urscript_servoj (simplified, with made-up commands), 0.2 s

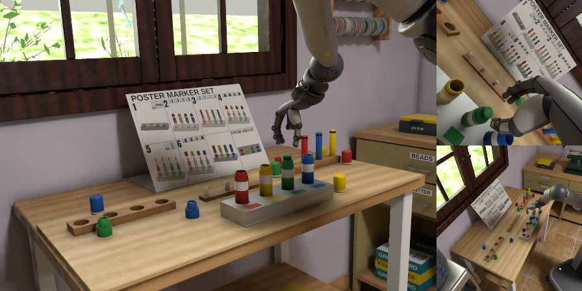R joints 130 1 -57 136 138 -41 -113, 294 -446 160, 2 -1 -100, 59 -81 2, 35, tips 12 15 105, 20 63 106, 6 64 105, -8 34 55. Torso joints 832. Base. Camera 443 533 365, 2 -98 -21, -100 -1 -4
servoj([2.2745, 0.0254, -0.9995, 2.3747, 2.4062, -0.7117, -1.9725])
rq_move(143)
set_thumb([0.012, 0.015, 0.105])
set_index([0.020, 0.063, 0.106])
set_middle([0.006, 0.064, 0.105])
set_ring([-0.008, 0.034, 0.055])
set_torso([0.832])
set_base([0.000, 0.000, 0.0000])

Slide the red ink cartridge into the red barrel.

servoj([2.3270, 0.1605, -1.0954, 2.2668, 2.2566, -0.6764, -1.9445])
rq_move(144)
set_thumb([0.013, 0.015, 0.105])
